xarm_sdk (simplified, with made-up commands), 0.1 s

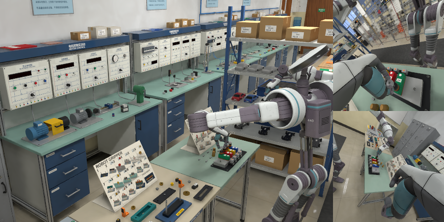R 598 -401 384, 0 0 -100, 17 99 0, 22, tips 24 29 133, 25 88 135, 9 54 92. L 494 210 131, 0 -3 -100, 35 94 -3, 8, tips 22 -38 153, 24 -77 155, 9 -56 79. Base. Camera -1105 1653 1169, 81 -49 -34, -52 -86 0
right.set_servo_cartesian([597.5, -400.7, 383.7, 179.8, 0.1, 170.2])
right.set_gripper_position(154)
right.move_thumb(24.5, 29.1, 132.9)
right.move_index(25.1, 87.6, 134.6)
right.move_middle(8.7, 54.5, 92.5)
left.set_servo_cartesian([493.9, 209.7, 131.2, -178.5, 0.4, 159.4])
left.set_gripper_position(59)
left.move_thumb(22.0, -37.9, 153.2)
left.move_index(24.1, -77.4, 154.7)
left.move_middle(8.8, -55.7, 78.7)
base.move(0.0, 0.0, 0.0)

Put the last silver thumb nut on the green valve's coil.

right.set_servo_cartesian([597.6, -400.8, 383.7, 179.8, 0.1, 170.2])
right.set_gripper_position(157)
right.move_thumb(24.5, 29.0, 132.8)
right.move_index(25.0, 87.6, 134.5)
right.move_middle(8.7, 53.8, 92.2)
left.set_servo_cartesian([493.4, 208.9, 127.2, -178.5, 0.4, 159.3])
left.set_gripper_position(0)
left.move_thumb(24.3, -56.0, 148.1)
left.move_index(26.4, -60.5, 149.1)
left.move_middle(8.8, -55.9, 78.8)
